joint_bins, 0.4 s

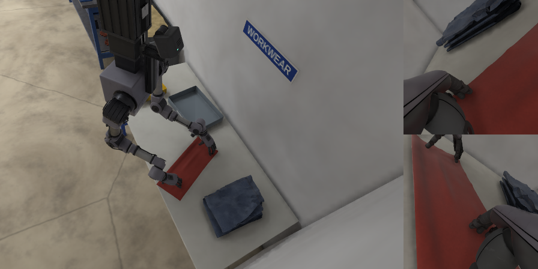R joints -18 -6 99 19 -50 -43, 340 -175 815, 1 1 -100, 86 51 2, 96, tips 16 -8 123, 26 105 125, 5 107 125, -16 106 122, -40 103 103. L joints 0 -8 80 9 -45 -27, 463 175 815, 2 -1 -100, -94 35 -2, 96, tips 15 12 123, 26 -105 125, 5 -107 126, -16 -107 122, -40 -102 103. Torso joints 626. Base. Camera 546 -849 2415, -8 58 -81, 93 34 16

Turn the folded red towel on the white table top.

128 128 127 128 129 128 255 127 128 128 128 128 128 128 128 128 128 128 128 128 128 128 129 128 126 128 130 128 255 128 128 128 128 128 128 128 129 128 128 128 128 128 128 128 128 128 128 128
